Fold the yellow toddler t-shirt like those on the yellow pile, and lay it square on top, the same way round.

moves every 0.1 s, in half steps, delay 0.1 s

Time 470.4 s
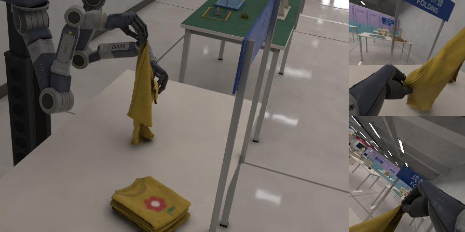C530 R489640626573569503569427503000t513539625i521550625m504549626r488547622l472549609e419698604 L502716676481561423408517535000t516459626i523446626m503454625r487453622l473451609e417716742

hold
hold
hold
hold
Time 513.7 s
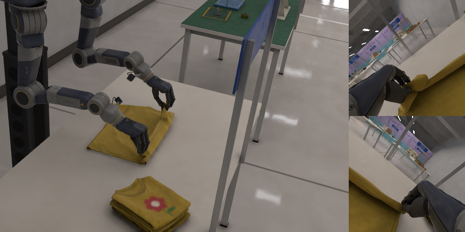C530 R496745612535593489590463475000t513539625i521550625m504549626r488547622l472549609e381717648 L514739683530595487412532534000t517456621i524442625m504444624r488448622l472446609e413715747

R485510505497500484500 L473520509494502483500
R487508504496500487500 L478520509495502485500
R488508503497500490500 L479518508496500487500i496518493
R488508503497500490500 L483516506497500488500
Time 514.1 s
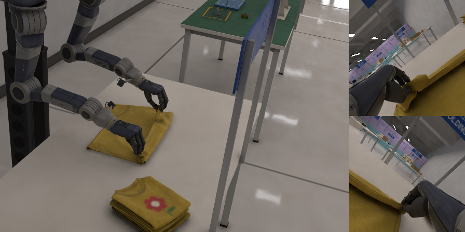C530 R494747612545588487585453477000t513539625i521550625m504549626r488547622l472549609e377716654 L509743685541589482417545534000t517455621i524441625m504443624r488448622l472446609e402712749

R490506503497500490500 L484514503497502488500e467488487
R492506502498500492500 L487512504496502491500
R493506504498500492500 L488512503496500493500
R495506503499500494500 L492510502496500493500
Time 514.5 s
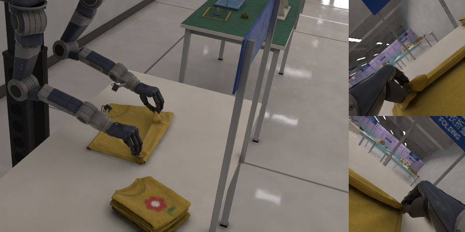C530 R492749613551585485582447478000t513539625i521550625m504549626r488547622l472549609e374715656 L507746686548585479421552533000t516455621i520441626m504444624r488448622l472446609e395709746

L494506501
hold
R498498501
hold
hold
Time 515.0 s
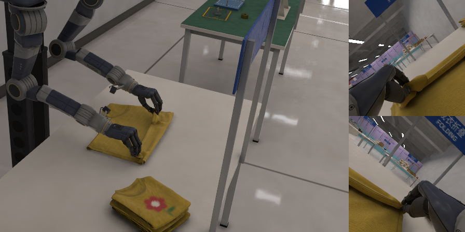C530 R492750613553584485581445478000t513539625i521550625m504549626r488547622l472549609e373715656 L506748686550584478422554532000t516455621i520441626m504444624r488448622l472446609e394709745

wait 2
R496500502 L496500502
L495502503501500502500
R494502501 L491504504
R494504501499500503500 L489504505501500502500
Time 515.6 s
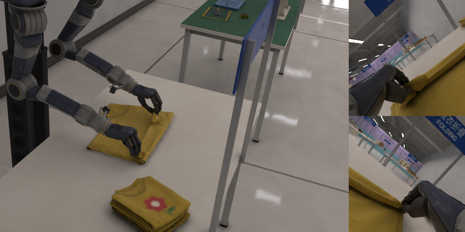C530 R492750613553584485581445478000t513539625i521550625m504549626r488547622l472549609e373715656 L505748686549585479422553533000t516455621i520441626m504444624r488448622l472446609e393708745

R493504504 L487504504502500504500
R493502504501500502500 L487506504
R495502503501500502500 L487506504502500504500
R494504501501500502500 L489506505
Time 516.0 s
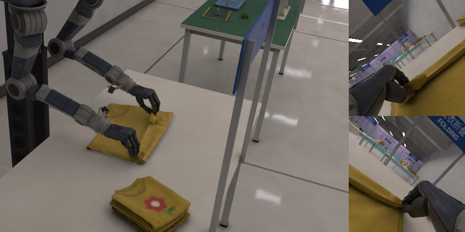C530 R490751613551585485582447478000t513539625i521550625m504549626r488547622l472549609e373715657 L502750687547586480421551533000t516455621i520441626m504444624r488448622l472446609e392708746

R494504501501500502500 L491504504501500502500
R495502503 L493504504
L495500503
hold
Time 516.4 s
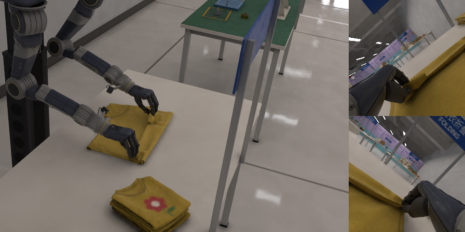C530 R490752613550585486582448477000t513539625i521550625m504549626r488547622l472549609e372715657 L501750688546587480420550533000t516455621i520441626m504444624r488448622l472446609e391707746

hold
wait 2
L508490498503500505500
L518480496503500510500
L522476496503500510500
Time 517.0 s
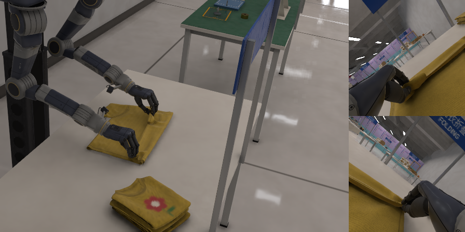C530 R490752613550585486582448477000t513539625i521550625m504549626r488547622l472549609e372715657 L502749688544588481419548534000t516455621i520441626m504444624r488448622l472446609e395709749

L520480495505500511500
L521482492505500511500
L522484491503500510500
L528486493502500508500
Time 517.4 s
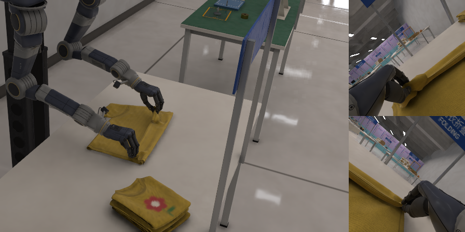C530 R490752613550585486582448477000t513539625i521550625m504549626r488547622l472549609e372715657 L507745686536592484415540535000t516455621i520441626m504444624r488448622l472446609e405713750

L532488493504498507500
L530492494504498507500
L526494494504498507500
L514496497
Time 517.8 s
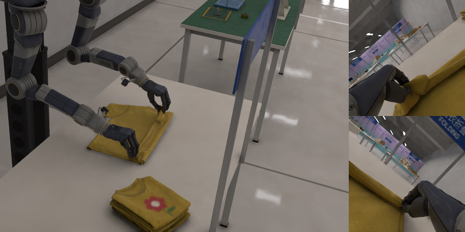C530 R490752613550585486582448477000t513539625i521550625m504549626r488547622l472549609e372715657 L514743684531594486413534535000t516455621i520441626m504444624r488448622l472446609e414716747

hold
L491504504498500496500
L483510506496502493500
L478514509496502491500
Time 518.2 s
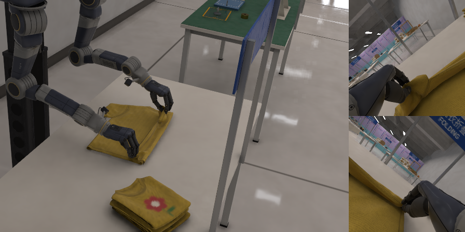C530 R490752613550585486582448477000t513539625i521550625m504549626r488547622l472549609e372715657 L514744684531594486413534535000t516455621i520441626m504444624r488448622l472446609e412715748

L474516511497502490500
L476518510497500490500
L479516508496500491500
L482514504496500493500
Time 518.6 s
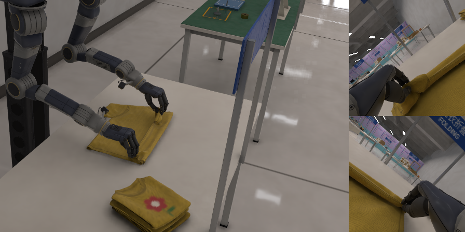C530 R490752613550585486582448477000t513539625i521550625m504549626r488547622l472549609e372715657 L509748686538591484416541535000t516455621i520441626m504444624r488448622l472446609e404713750

L485512505497500495500
L487510504497500495500
L488510503497500495500
L492504502
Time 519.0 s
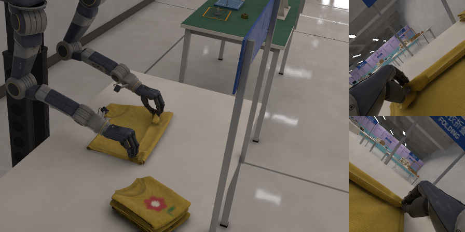C530 R490752613550585486582448477000t513539625i521550625m504549626r488547622l472549609e372715657 L507750687542589481418546534000t516455621i520441626m504444624r488448622l472446609e399711749

hold
L498498501
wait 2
Rt505533484i498481491m501490495 Lt503479490
Rt504521490i499492496m500499497r499507501l498507501 Lt502490495i501510496m501500499r500494500l499494501
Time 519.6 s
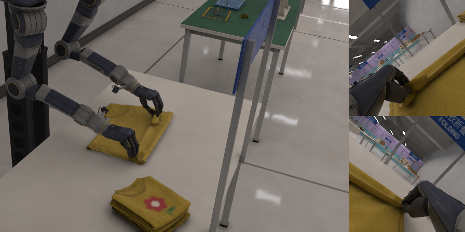C530 R490752613550585486582448477000t513539625i521550625m504549626r488547622l472549609e372715657 L506751687542589481418546534000t516455621i520441626m504444624r488448622l472446609e398711749

Rt502497498i500512502m501510499r499519501l498516502 Lt500511501i501495499m500489501r500489500l498485501
Rt502480500i500525501m500525500r498528500l500527500 Lt499526503i501484500m500486501r500477500l500480501
Rt502476500i500525499m501522500r500522500 Lt499529503i500482500m500483501r500482500
Rm501515500r501512499 Lt499521502m500488500l501491499
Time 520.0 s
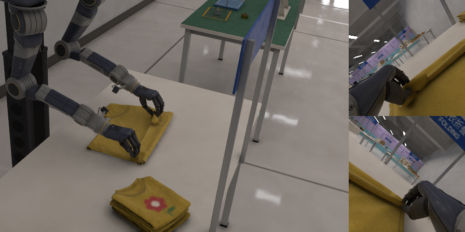C530 R490752613550585486582448477019t515531624i521565627m503564626r486568622l471569611e372715657 L506751687542589481418546534022t515470623i521432625m504433625r487432622l471430610e398711749

Rt500491500i500507499m501508500r502505499l501506499 Lt500508500i500495500m500493500r500495500l501494499
Rt500498500i500501500 Lt500501500
Lr500498500
hold
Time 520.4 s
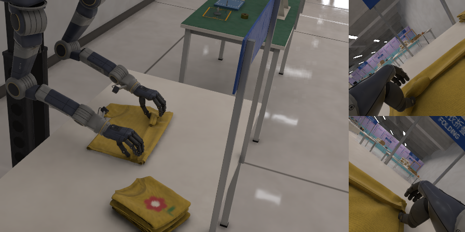C530 R490752613550585486582448477045t515517624i521576625m504576626r488577621l472578609e372715657 L506751687542589481418547534045t515483624i521423626m504423625r487423622l472422609e398711749

Ll500499500
hold
R498498501501500502500
R496494502502500508500 L496496502502500504500
R494488501502500513500 L493494504504500509500
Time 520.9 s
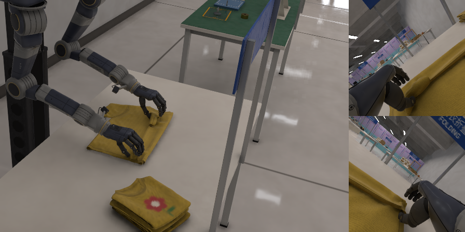C530 R489751614548587486584450477044t515517624i521576625m504577626r488577621l472579609e373715657 L506750687542589482418545534044t515483624i521423626m504423625r487423622l472421609e399711749

R491486500504500518500 L490490503507500514500
R491482500506500522500 L490488503507500519500
R488480499506500522500 L494484501508500521500
R487478502505500520500 L495482498509500522500
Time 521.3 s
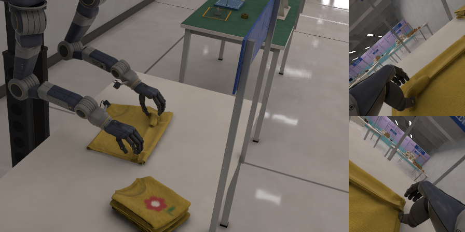C530 R487748614534593490590464475044t515517624i521576625m504577626r488577621l472579609e376715656 L504748688529595487413532536044t515483624i521423626m504423625r487423622l472421609e403712751

R487478502504500518500 L496480497509500522500
R487478502504500518500 L497480499508500521500
R487478502504500518500 L498480501507500519500
R487478502503500516500 L497482499506500517500
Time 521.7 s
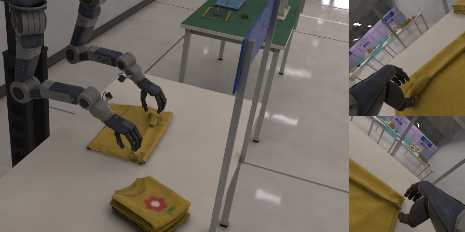C530 R484744614521598493594478474044t515517624i521576625m504577626r488577621l472579609e379716652 L503744688514599493409516538044t515483624i521423626m504423625r487423622l472421609e412715748

R489484501502500513500 L499484498504502513500
R494488501503500510500 L499488498503502512500
L500492500
R498496501
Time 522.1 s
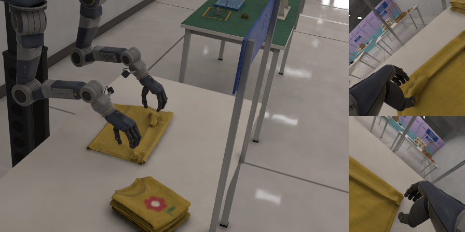C530 R482741614514599495595485473044t515517624i521576625m504577626r488577621l472579609e381717648 L503742687506600496408507539044t515483624i521423626m504423625r487423622l472421609e418716746

hold
hold
L504502485502498504500t500504500i500496500m500496500r500496500l500496500
L508506467504496509500t500506500i500494500m500494500r500494500l500494500
L511510463504494509500i500495500
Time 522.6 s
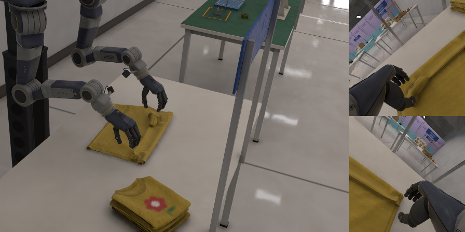C530 R482741614514599495595485473044t515517624i521576625m504577626r488577621l472579609e381717648 L503742685504600497408504538048t515484624i521422626m504421625r487421622l472419610e423717745

L509510469504494509500
L505510478503496510500
L502510486503496510500
L499514494502496508500
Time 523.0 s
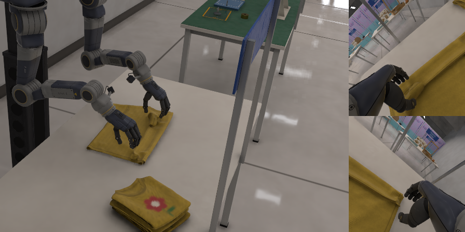C530 R482741614514599495595485473044t515517624i521576625m504577626r488577621l472579609e381717648 L505745679496600500406496535056t515488624i521418626m504418625r487417622l472415609e432717742

L499520498502496508500
L500522500502498508500
L498522501503498505500
L498518501503496505500
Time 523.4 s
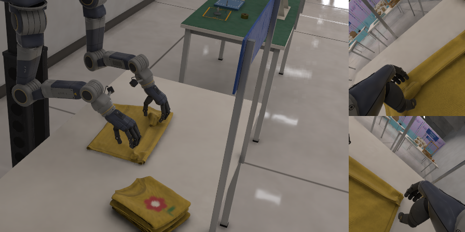C530 R482741614514599495595485473044t515517624i521576625m504577626r488577621l472579609e381717648 L505749678490599502406490532056t515488624i521418626m504417625r487417622l472415609e434717741

L497510499501496506500
L494504501
L490500503501500502500
L485500505
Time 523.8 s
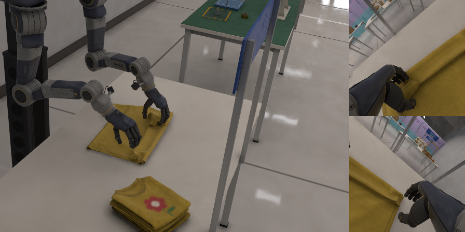C530 R482741614514599495595485473044t515517624i521576625m504577626r488577621l472579609e381717648 L504752678486599503406486530056t515488624i521418626m504417625r487417622l472415609e434717741

L480498505
L477498507
L477498507
L478496506
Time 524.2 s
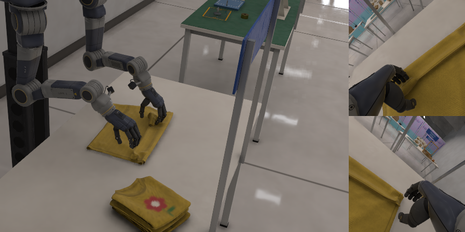C530 R482741614514599495595485473044t515517624i521576625m504577626r488577621l472579609e381717648 L500752679486599503406486530056t515488624i521418626m504417625r487417622l472415609e430717742

L479494508
L481494507
L480494505
L480494505
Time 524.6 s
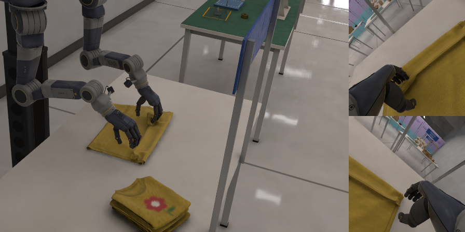C530 R482741614514599495595485473044t515517624i521576625m504577626r488577621l472579609e381717648 L496751681486599503406486530056t515488624i521418626m504417625r487417622l472415609e427717744

L481496507
L487498504
hold
hold
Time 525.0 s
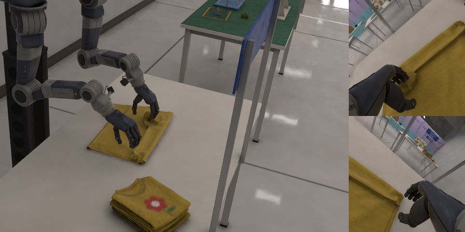C530 R482741614514599495595485473044t515517624i521576625m504577626r488577621l472579609e381717648 L493750682486599503406486530056t515488624i521418626m504417625r487417622l472415609e425717745

hold
hold
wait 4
R491500504501500502500 L487500506
R481500507 L477502511
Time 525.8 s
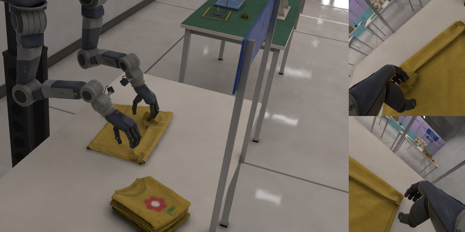C530 R482741614513599496595486473044t515517624i521576625m504577626r488577621l472579609e381717648 L492750682486599503406486530056t515488624i521418626m504417625r487417622l472415609e424717745

R474498511500502504500 L473502513
R470498512500502504500 L473502513
R467500514502502504500 L472502511
R462502514503502505500 L472504511
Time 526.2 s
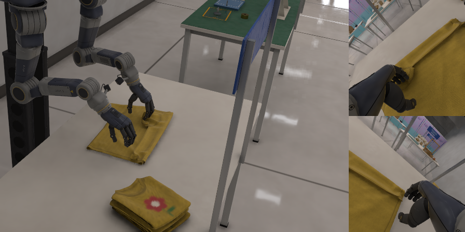C530 R476741617511599496595489472044t515517624i521576625m504577626r488577621l472579609e377716654 L486751685486599503406486530056t515488624i521418626m504417625r487417622l472415609e418716748

R459502516501502506500e483492537 L473502513
R457500517501502506500 L473500513
R455502518501502506500 L473498513
R455504518501502506500 L470500512
